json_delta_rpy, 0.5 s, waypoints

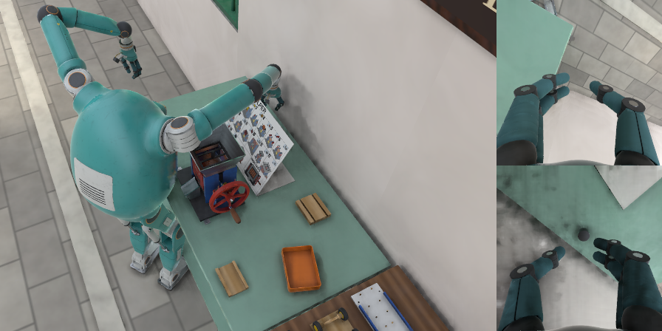R 652 -283 72, 12 3 -99, -26 97 0, 42, tips 0 -30 146, 12 29 147, -12 29 147. L 408 338 173, 0 0 -100, 17 99 0, 30, tips 0 24 145, 12 -22 146, -12 -23 146. Base. Camera -820 -940 1581, 56 29 -77, 50 -87 4

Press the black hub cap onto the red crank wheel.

{"right": {"position": {"x": -0.5, "y": 2.2, "z": -11.8}, "rotation": {"roll": -0.1, "pitch": -0.1, "yaw": 0.0}, "thumb": {"thumb_x": 0.0, "thumb_y": -0.3, "thumb_z": 0.0}, "index": {"index_x": 0.0, "index_y": -0.2, "index_z": 0.0}, "middle": {"middle_x": 0.0, "middle_y": 0.4, "middle_z": -0.8}}, "left": {"position": {"x": -0.3, "y": 0.1, "z": -0.1}, "index": {"index_x": 0.0, "index_y": 0.6, "index_z": -0.2}, "middle": {"middle_x": 0.0, "middle_y": -0.4, "middle_z": -0.1}}, "base": {"forward": 0.0, "left": 0.1, "turn_left": 0.0}}
